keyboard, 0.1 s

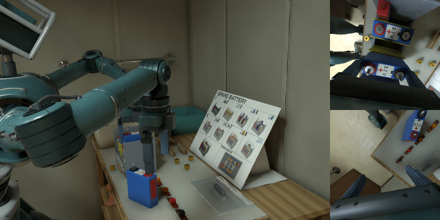R -31 286 696, -1 100 -1, 29 1 96, 110. L -129 373 1105, -5 100 -1, 94 5 33, 100. Base. Camera 1289, -1 23 97, 100 5 0

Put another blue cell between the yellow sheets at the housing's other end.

L> d2 f1 w1 x10
